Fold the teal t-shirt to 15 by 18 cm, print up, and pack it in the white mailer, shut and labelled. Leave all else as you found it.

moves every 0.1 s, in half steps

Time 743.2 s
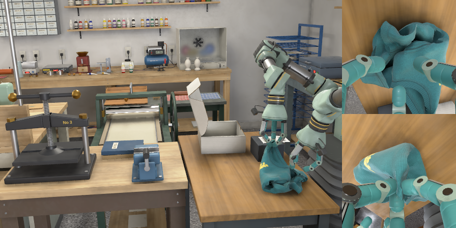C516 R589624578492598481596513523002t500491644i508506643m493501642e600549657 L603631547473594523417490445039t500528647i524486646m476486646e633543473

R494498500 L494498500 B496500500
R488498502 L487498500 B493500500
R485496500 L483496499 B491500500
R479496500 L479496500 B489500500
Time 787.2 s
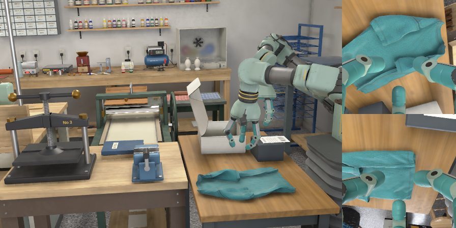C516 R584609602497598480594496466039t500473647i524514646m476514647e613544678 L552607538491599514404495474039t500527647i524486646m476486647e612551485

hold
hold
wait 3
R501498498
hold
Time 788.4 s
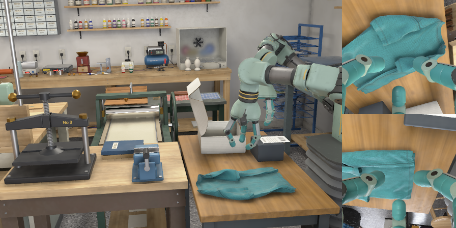C516 R585609601496598480594496466038t500473646i524514646m477513647e613543678 L552607538491599514404495474039t500527647i524486646m476486647e613551485

R514510462503484503500t500503500i498499500m503498500e482490462 L505514494498494499500
R515514447505478503500t500505498i494496498m507496497 L505520490498490499500
R521518431506470505500t500513495i484491492m516491492 L507528488497486497500
R524522420507466504500t500501500i499499500m502499500 L508532485497484497500
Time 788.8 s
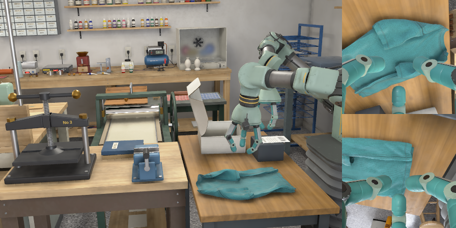C516 R588612592497598482598499479011t500484642i512507641m490506641e610541670 L553611536491599512405496468039t500527647i524486646m476486647e612552484

R525526411508462506500t500505499i493496498m506497498 L508538485496482495500
R526530406508460506500t500492504i509505505m489507505 L508540485496482495500
R525532405506458507500 L509542487496482495500
R525534409506460507500 L507540489497484497500
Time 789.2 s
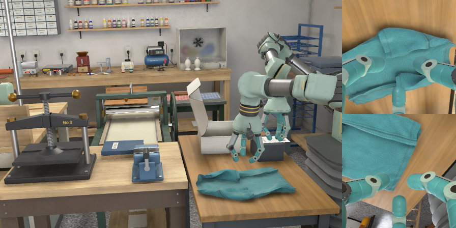C516 R592618576498599487600503503027t500478646i518511646m482511646e603540653 L554618534493599509409498458039t500527647i524486646m476486647e612555483

R523532416506462507500 L508540491497486497500
R519532425506466507500t500499500 L507538494497488497500t500502500i501499500m499500500
R515532433507468504500 L505536496497490497500
R513536440507470502500 L504534499t500501500
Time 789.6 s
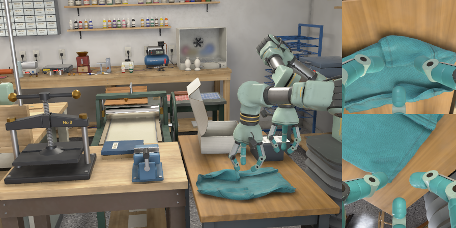C516 R595624563497600491597505524031t500476646i520512646m480512646e599542636 L554625532495600507412499452042t500529647i525486646m475486647e610558482

R512538442507470502500 L504536501498494499500
R510544443507470502500 L504540501497494497500
R510546443507470502500 L504540501497494497500
R509548445507470502500 L504540501497496497500e486518508
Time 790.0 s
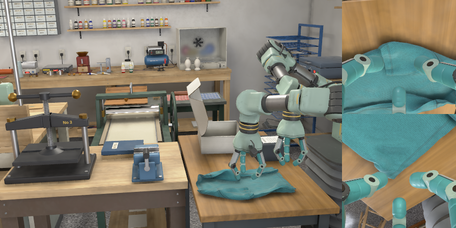C516 R597632552497600495591504541031t500476646i520512646m480512646e597546622 L555633532496600506414500449042t500529647i525485646m475486647e608561482

R509546447507472502500 L504540501498496499500e488516508
R508544452506474500500 L504536501498496499500
R508540458504478501500 L505532503
R507534467504480501500 L502526501498498499500
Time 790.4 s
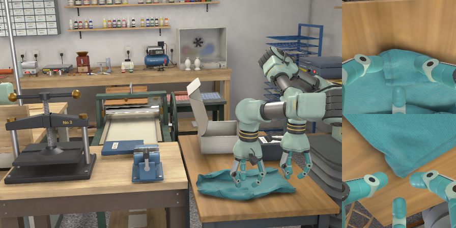C516 R598640544498600499584503555031t500476646i520512646m480512646e596552610 L555639532497600504415500447042t500529647i525485646m475486647e607564482

R505524475502486501500 L502520501
R504516484502490501500 L502512501
R502508493 L502506501500498500500
hold
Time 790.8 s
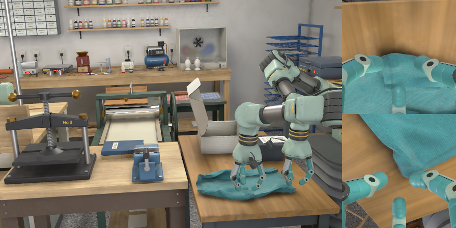C516 R598643541497600500580502560031t500476646i520512646m480512646e596554605 L555642532498600504416500446042t500529647i525485646m475486647e606565483

R502498501
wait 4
L503496503
R501498504
hold
L501498504
R503496503 L501498504
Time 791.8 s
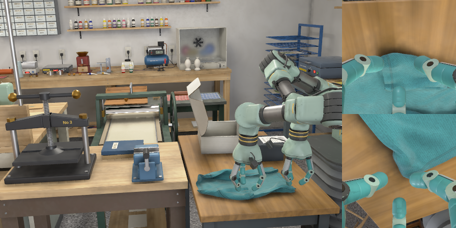C516 R598643541497600500580502560031t500476646i520512646m480512646e596554605 L555642532498600504416500446042t500529647i525485646m475486647e606565483

hold
Rt500499500i502501500m498500500 Lt500504500i504498500m496498500
R503500503 L503500503t500505500m495497500
R501504504 L503504503i504498500
R499512504 L503512503i502499500m498499500
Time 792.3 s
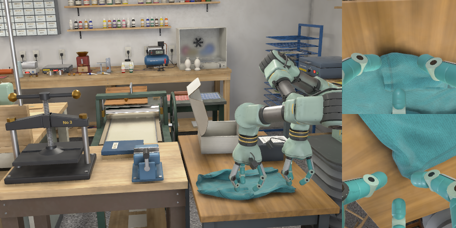C516 R598643541497600500580502560034t500475646i522512646m478512646e596554605 L555642532498600504416500446051t500533647i529484646m471483647e606566483

R499516504 L503518503
R500520506502500499500 L505522503
R500522506 L505524503
R500522506502500501500 L505522503
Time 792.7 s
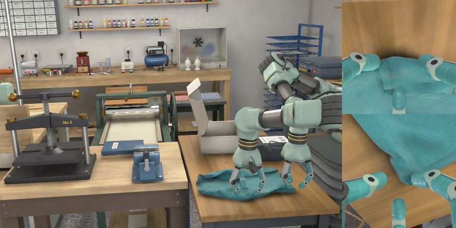C516 R598647542497600501580502560034t500475646i522513646m478512646e595556604 L555646532498600504416500446052t500534647i529483647m471483647e605568482

R500520506e498508492 L503522503
R500514506 L503516503
R500510506 L502512501
hold
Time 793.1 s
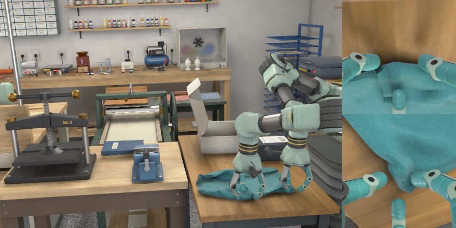C516 R597650543497600501580502560034t500475646i522513646m478512646e594557603 L556650533498600504416500446052t500534647i529483647m471483647e604570482

hold
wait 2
R502498501 L503498503
R502500501 L503500503
R502502501 L503504503
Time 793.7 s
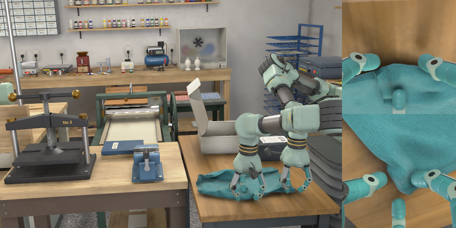C516 R597651543497600501580502560034t500475646i522513646m478512646e594557603 L556651533498600504416500446052t500534647i529483647m471483647e604570482

R502504501 L501506502
R503504503 L501506502
R503504503 L501506502
R501504504 L503504503
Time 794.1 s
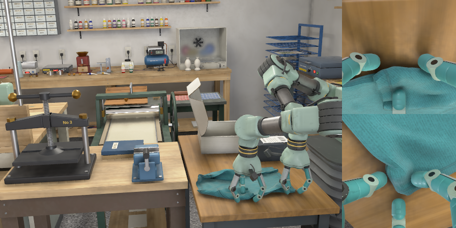C516 R597652543497600501580502560034t500475646i522513646m478512646e594558603 L556652533498600504416500446052t500534647i529483647m471483647e604571482

R501504504 L503504503
R501504504t500502499i498499499m503499499 L502504506t500497499i497502499m503502499
R501504504t500509496i488493495m512494495 L502506506t500492498i491505497m509505497
R499504504t500501500i499500500m501500500 L502504506t500498500i498501500m502501500
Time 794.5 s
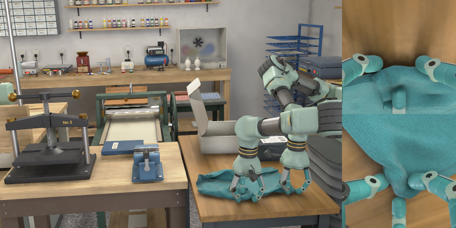C516 R597653543497600501580502560021t500480644i516509644m484509644e594559603 L556653533498600504416500446041t500529646i524486645m475486645e603572483

R499502504t500506498i492496497m507496497 Lt500492498i490506497m510506497
R499500504t500514494i484491491m516491491 L503500503t500483494i480511491m521512491
R500502506t500522488i475485482m526485482 L501502504t500476489i472516484m528516484
R500504506t500517491i480488486m521488486 L502500506t500480491i478513487m523513487
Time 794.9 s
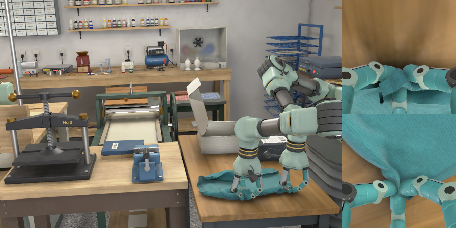C516 R597654544497600501580502560002t500490641i508504640m493503639e593559603 L555654534498600504416500446005t500513640i508496638m492496638e603572483

R502504506i482490489m518491489 L502500506t500491498i489505496m511506496
R502504506 L502500506t500496500i494502499m506503499
R502504506t500514493i481490488m518491488 L502502506t500496500i495501500m505502500
R500506508t500515492i481490487m519491487 L502502506t500496498i496501500m503501500
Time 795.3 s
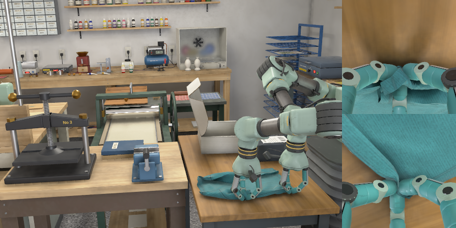C516 R597654544497600501580502560001t500490642i508503641m493502641e593559604 L555654534498600504416500446005t500513643i509496641m492496641e603572483

R498506509i480490486 L502504506t500500499i502498503m498498503
R499504511t500516491m520491486 L502504506t500506503i506495505m493495505
R500504508 L502504506t500507504i508494505m491494506
L502504506t500503502i502498502m496497503
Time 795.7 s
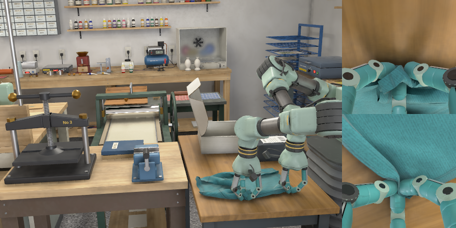C516 R596654545496600501580502560001t500490642i508504641m493502641e593559605 L555653535497600504416500446011t500516645i512494644m490494643e603572484

L502506506t500493497i491505496m507504497
L502506506t500484492i481511488m517510489
L502504508t500480489i476513482m522513484
hold
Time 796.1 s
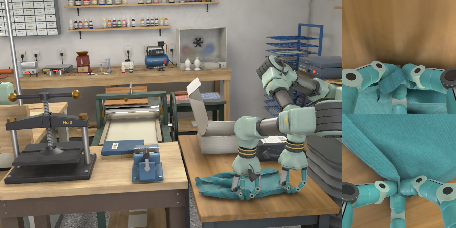C516 R596654545497600501580502560001t500491642i508504641m493503641e593559605 L555654535497600504416500446004t500512643i509496642m493496642e602572484

L502502508t500482490i477512483
R502502506 L502504508
L503504510m521512484
R502504506
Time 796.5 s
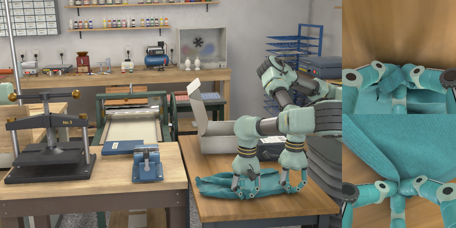C516 R596654545497600501580502560001t500491642i508504641m493503641e593559605 L555654536497600504416500446004t500512643i509496643m493496642e602572485

Rt500516491 Lt500482489
hold
Ri479488485
hold
Rm521489485
R503504503
Rt500516490
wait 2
R502498506 L503500503
R502494506 L503496503498500501500
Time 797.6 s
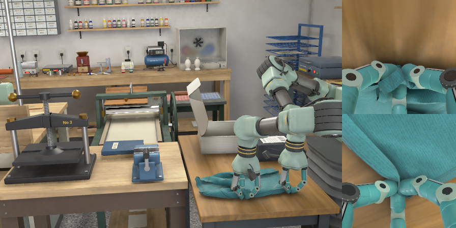C516 R596654545497600501580502560001t500491643i508504642m493503642e593559605 L555653536497600504416500446004t500512643i509496643m493496642e602572485

R502486506498498499500 L504488505
R502480506496498499500t500517490 L504480505496500501500
R502474508494500500500i478488484 L502474508496500501500m522512484
R501472510494500500500 L500470508494502500500
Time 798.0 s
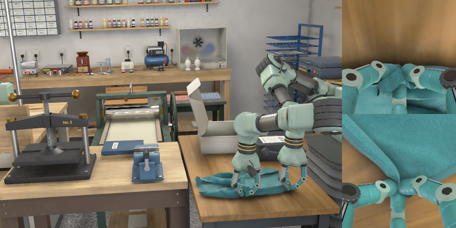C516 R596651546497600499580503560001t500491643i508504642m493503642e593558607 L555651537497600502416499446004t500512643i509496643m493496642e602570486

R501472510492500500500 L501470510494500500500i476513482
R500472513491500498500t500518489m522489483 L500472513492500500500
R500476515491500498500 L500474515492500500500
R501480516489500499500 L501478516491500498500
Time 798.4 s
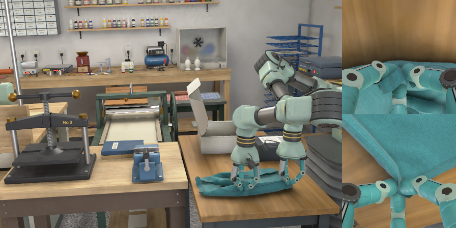C516 R596647547498600494580505560001t500491643i508504642m493503642e592556613 L555646539497600497416496446004t500512644i508496643m493496642e602567490

R501486516489500499500 L499482517491500498500m522512483
R499490519489500499500 L499486519492500500500
R500492521489500499500 L498488521492500500500
R498494521489500499500 L498490521492500500500
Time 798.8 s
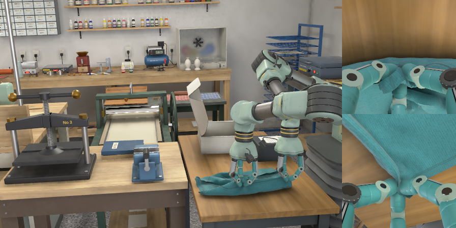C516 R595645550498599487580509559001t500491643i508504642m493503642e591555619 L554644542498600493416494447004t500512644i508496643m493496642e601564495

R499496523489500499500 L498492521489500499500
R498496521487500500500 L500494521489500499500
R499500523487500500500 L500498521489500499500
R500502521489500499500 L500500521492500500500
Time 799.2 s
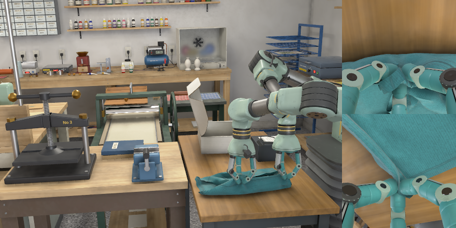C516 R595645554499598480580513558001t500491643i508504642m493503642e590556627 L554644545499599487416492447004t500512644i508497643m493496642e599563502

R500506521489500499500 L500502521492500500500
R499510519489500499500 L499506519492500500500
R499512519490500501500 L499506519492500500500
R499514519490500501500 L499508517494500500500
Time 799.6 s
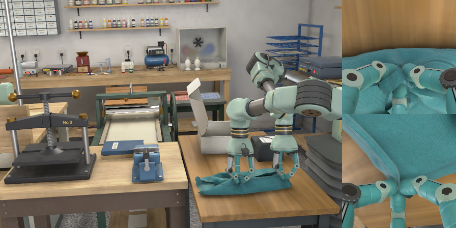C516 R594647557499597474580516558001t500491643i508504642m493503642e588559634 L553645548499598482416489448004t500512644i508497643m493496642e597563507

R499514517492500500500 L499508517494500500500
R499514517491500498500 L498510515494500500500
R500512515 L500508515494500500500
R500508513494500500500 L500506513494500500500
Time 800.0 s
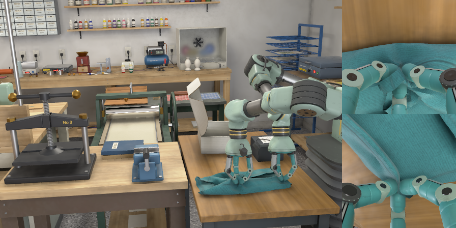C516 R594650559500595470580518557001t500491643i508504642m493503642e587562639 L553647551499598478416488448004t500512644i508497643m493496642e596565512

R502504508
hold
hold
hold
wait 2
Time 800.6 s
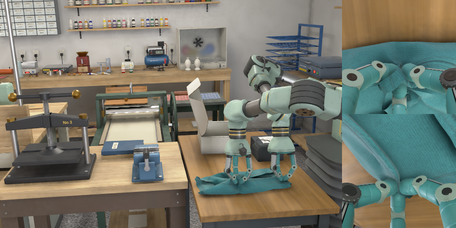C516 R594650560500595469580519557001t500491643i508504642m493503642e587562641 L552647551499597477416487448004t500512644i508497643m493496642e596565514

R502500499 L502498499
R501500498
hold
hold
L504498499
